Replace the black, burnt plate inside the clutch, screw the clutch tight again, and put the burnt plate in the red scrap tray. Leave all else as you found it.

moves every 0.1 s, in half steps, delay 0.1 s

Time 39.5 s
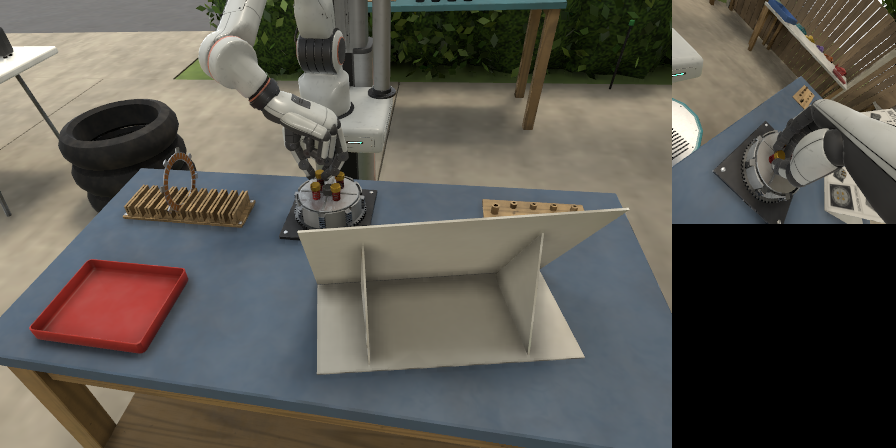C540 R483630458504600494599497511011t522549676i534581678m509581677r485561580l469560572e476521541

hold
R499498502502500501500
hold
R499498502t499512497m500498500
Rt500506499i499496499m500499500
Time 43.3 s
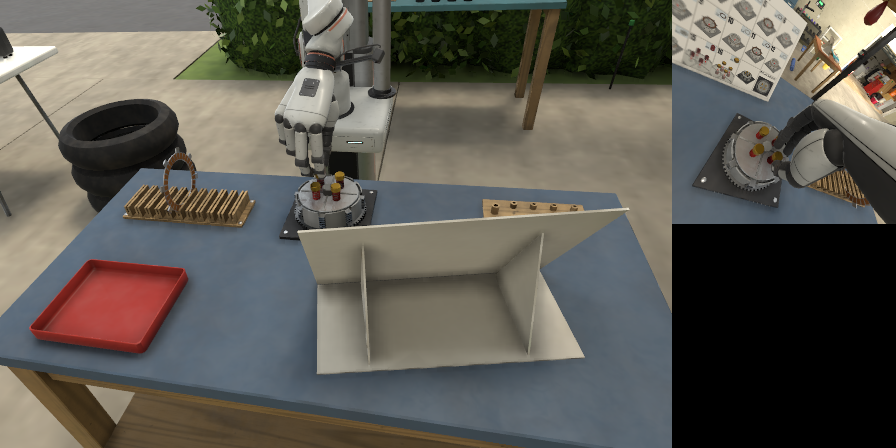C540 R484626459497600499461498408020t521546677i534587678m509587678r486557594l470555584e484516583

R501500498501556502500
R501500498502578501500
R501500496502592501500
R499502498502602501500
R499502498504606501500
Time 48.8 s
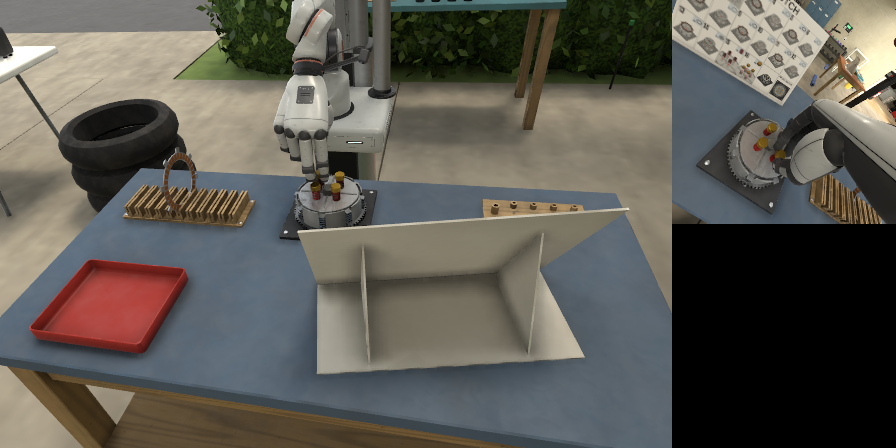C540 R484629458498600499490499401011t521551676i534583678m509582677r486561579l469559572e485516583

R498500501500474500500
R500502500500474500500
R500500500501474498500
R499500502501474498500
R500500500501472498500
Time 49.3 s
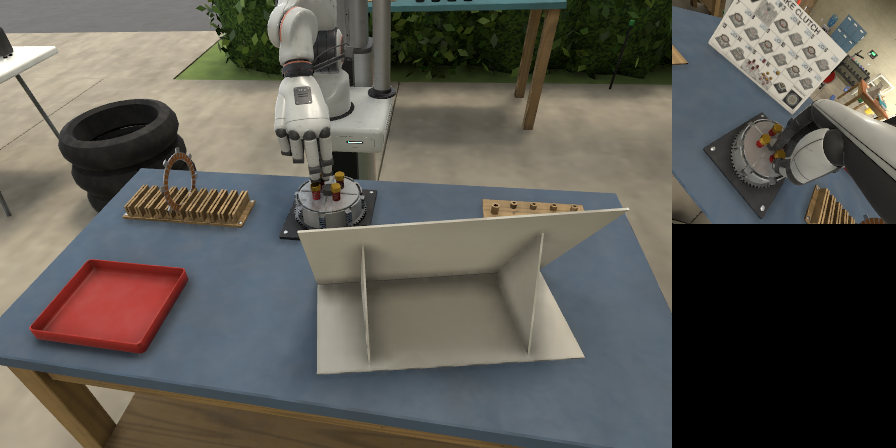C540 R483629458498600498514499401011t521550677i534583678m509582677r486561579l469559572e486516581

R500500500501466498500
R500500500501460498500t502513495m500497499
R500500500501458498500
R500500500501458498500
R500500500501452498500
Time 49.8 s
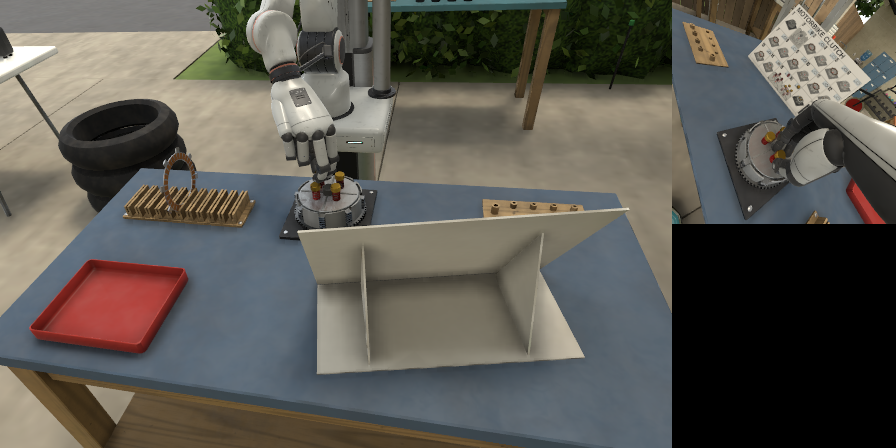C540 R483630458499600498546499411011t521550676i534582678m509582677r486561579l469559572e486515575

R500498500501438498500
R500498500502422499500
R500498500502410499500
R501498498502400499500
R501498498502394499500
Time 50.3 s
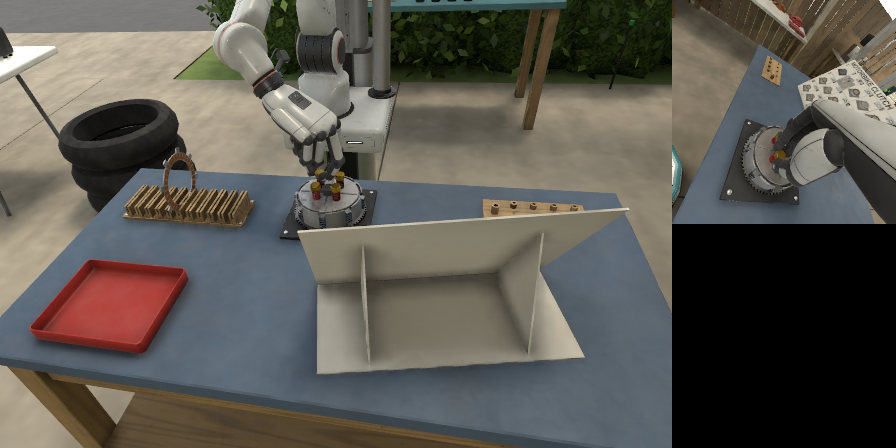C540 R483630458500600497593499462011t521549676i534582678m509582677r486561579l469559572e480517557

R500498500504396499500
R500498500506422502500
R500498500506464502500
R500498500504492501500
hold
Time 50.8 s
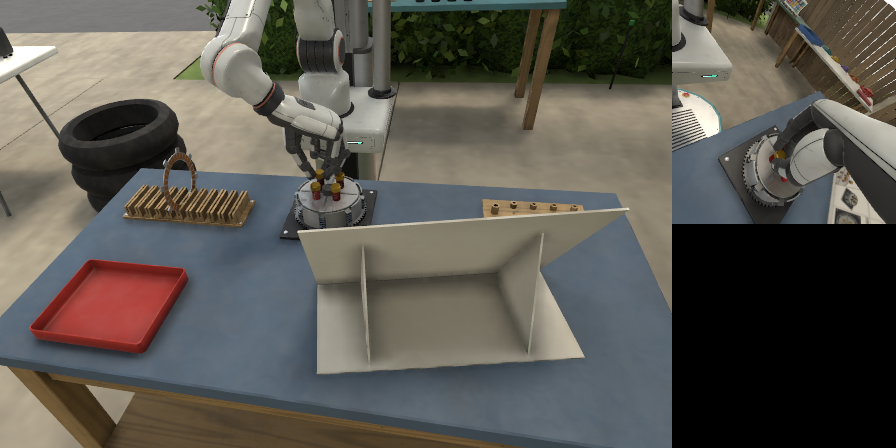C540 R483630457502600498597499526011t523550676i534582678m509581677r486561579l469559572e476523536

Rt500513496m500498500
R499498502t500506498i499497499m500499500
R499498504t500499500i500499500m500500499
Ri500501500m500501500
Rt500499500i500502500m500502500
Rt500499500i500503500m500503500
Rt500499500
Rt500499500i500501500m500503501
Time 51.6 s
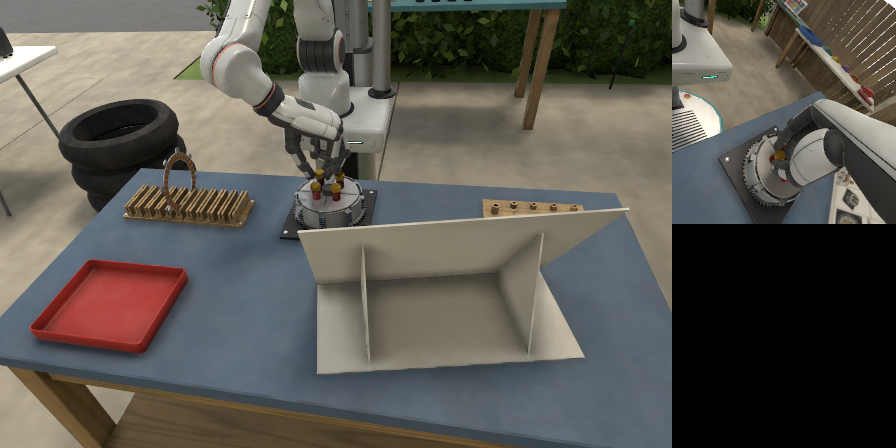C540 R483630457501600499597499526016t522547676i534586678m509582676r486561579l469559572e475524536

Rt500501500m500503501
R499494504500528500500t500501500
R501486504500570500500m500503501
R501482504499598502500m500503501
R500484506498608501500m500501500r500500501l500500501
R501488504496602501500t500499500i500501500r500498503l501498503
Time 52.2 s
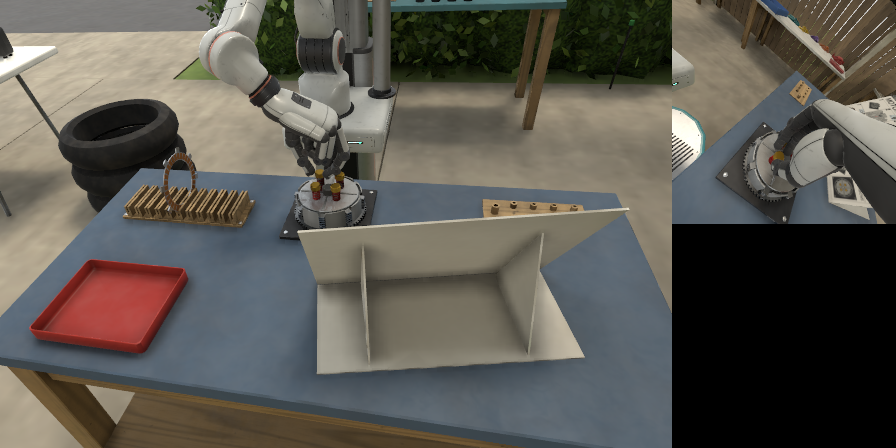C540 R483627458500600501596500473018t522547676i534586678m509586678r486561579l469559572e479518553

R499492504496592501500t499499500r500499505l500499505
R499496502496580501500r500496506l501497505
R501498502495568503500t499499500m500501500r500498508l501498507
R501498502497552503500r500500505l500500504
R499496502497544503500r500501505l500501504
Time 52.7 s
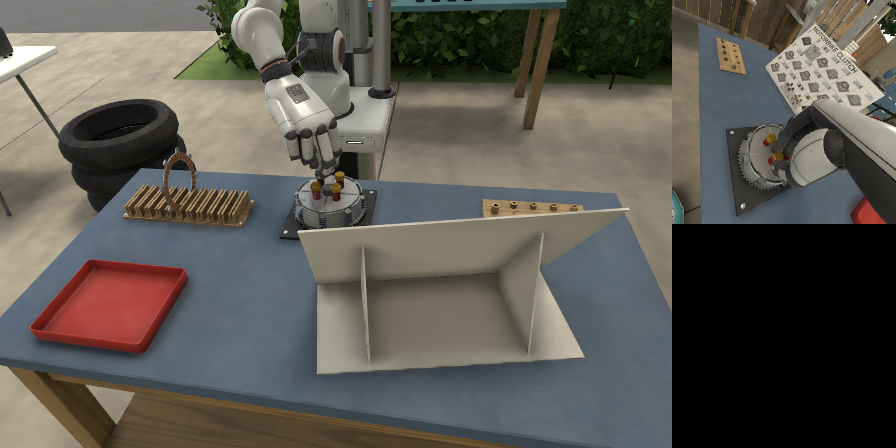C540 R484627458501600500555500416019t522546676i534587678m509587677r486557588l469556579e485515572

R499498502498542501500r500500503l501500503
R501498502499542502500l501500502
R500498500499536502500r500499502l501499501
R500498500497530503500
R500498500499528504500
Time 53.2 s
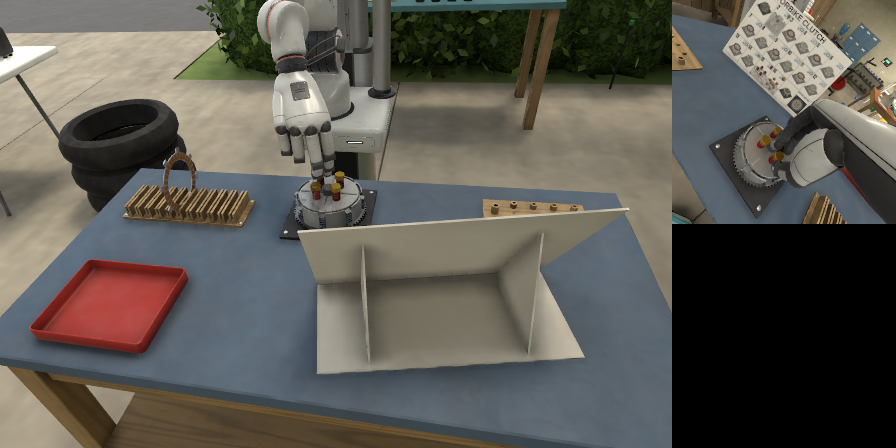C540 R484626459501600500518500402020t521546676i534587678m509587677r486557593l470556584e486516581

R500498500499528502500
R500498500499528502500
R499500502499528502500
R500498500499528502500
R500498500499530502500
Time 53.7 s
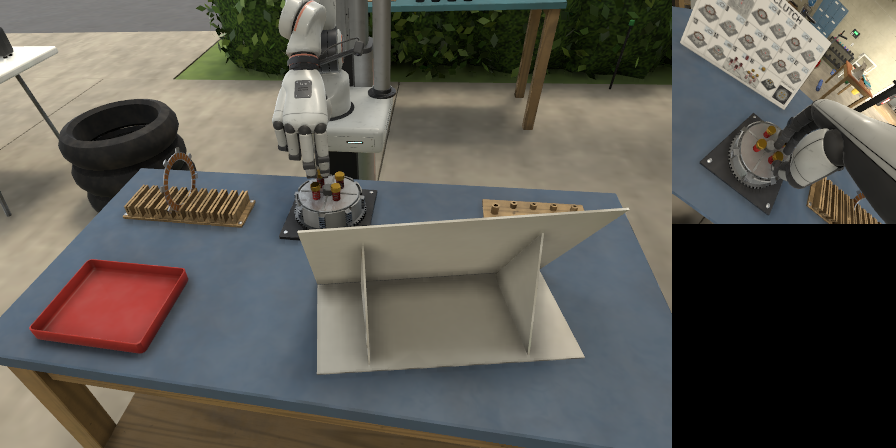C540 R484626459500600499491499400020t521546676i534587678m509587677r486557594l470555584e485516585

R500498500499534502500
R500500500499534502500
R498500499499534502500
R498500499502536501500
R500498500502538501500
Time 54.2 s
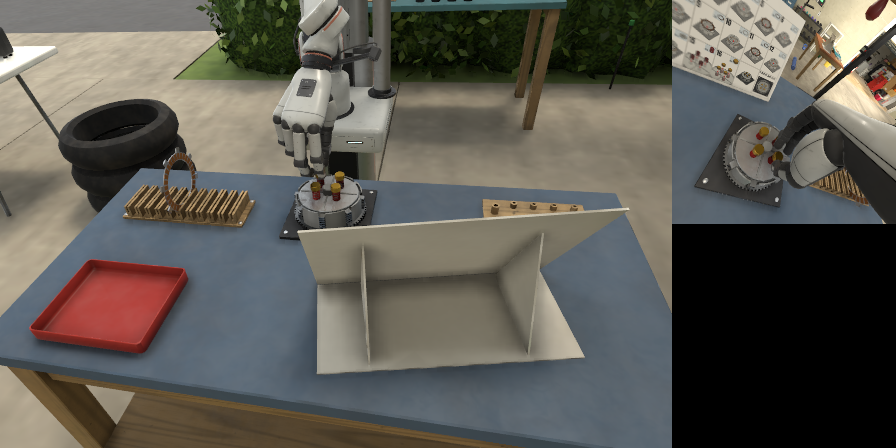C540 R484626459500600499461499408020t521546676i534587678m509587677r486557594l470555584e484516584

R500500500501554502500
R500500500501578502500
R501500498499594502500
R501500498502600501500
R499502498504604501500
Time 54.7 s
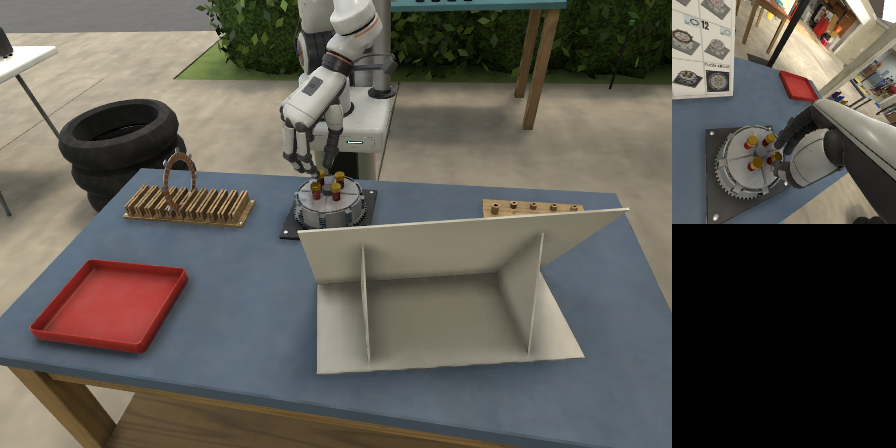C540 R484626458500600498415499447020t521546676i534587678m509587677r486557594l470555584e486515570

R499502498504606501500
R500502500504606499500
R500502500504606499500
R498504499502608499500
R500504500502608499500
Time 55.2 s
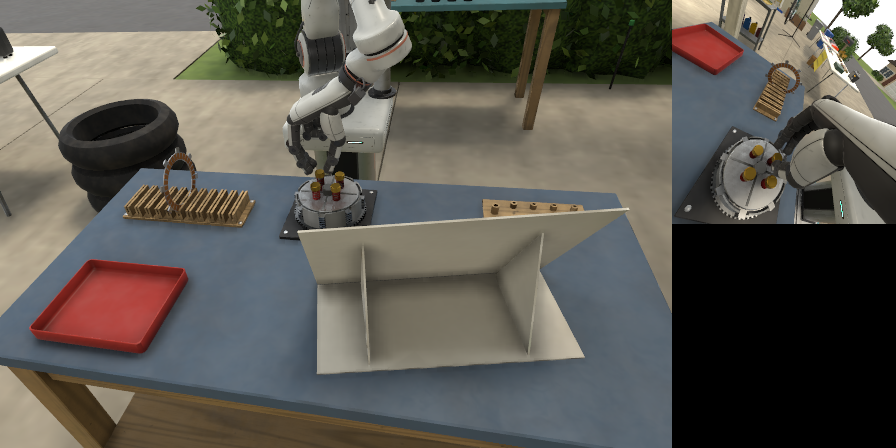C540 R484626458499600499409500541020t521546676i534587678m509587677r486557594l470555584e493521541

R499502502503608497500
R497500503501606496500
R497502503501606496500
R497506503501604496500
R497510503499608496500
